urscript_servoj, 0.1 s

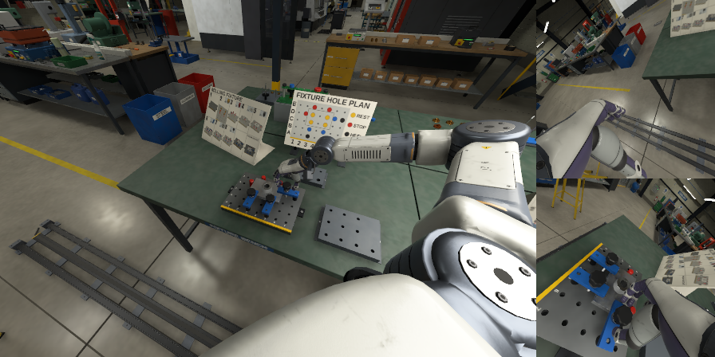R joints 91 75 -114 108 86 -32 -6, 502 -322 957, -1 -1 -100, 79 61 -1, 45, tips 15 17 124, 24 76 125, 7 77 125, -10 40 66, -21 39 59. L joints -7 75 45 119 80 -95 18, 412 464 1216, 0 0 -100, -100 0 0, 96, tips 15 12 123, 21 -106 124, 4 -106 125, -13 -107 122, -28 -104 102. Torso joints 782. Base. Head -28 47. Camera 120 -37 1493, 61 -32 -73, -47 -88 0
servoj([1.5821, 1.3066, -1.9843, 1.8882, 1.5024, -0.5556, -0.0975]) # right
rq_move(136) # right
set_thumb([0.015, 0.017, 0.124]) # right
set_index([0.024, 0.076, 0.125]) # right
set_middle([0.007, 0.077, 0.125]) # right
set_ring([-0.010, 0.040, 0.066]) # right
set_little([-0.021, 0.039, 0.059]) # right
servoj([-0.1193, 1.3029, 0.7797, 2.0729, 1.4006, -1.6598, 0.3068]) # left
rq_move(0) # left
set_thumb([0.015, 0.012, 0.123]) # left
set_index([0.021, -0.106, 0.124]) # left
set_middle([0.004, -0.106, 0.125]) # left
set_ring([-0.013, -0.107, 0.122]) # left
set_little([-0.028, -0.104, 0.102]) # left
set_torso([0.782])
set_base([0.000, 0.000, 0.0000])
set_head([-0.4850, 0.8126])

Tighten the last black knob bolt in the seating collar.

servoj([1.5243, 1.2718, -1.9010, 1.7646, 1.9249, -0.6686, -0.7398]) # right
rq_move(135) # right
set_index([0.024, 0.077, 0.125]) # right
servoj([-0.1178, 1.3059, 0.7797, 2.0713, 1.4028, -1.6603, 0.3074]) # left
set_torso([0.780])
set_base([0.000, 0.000, -0.0001])
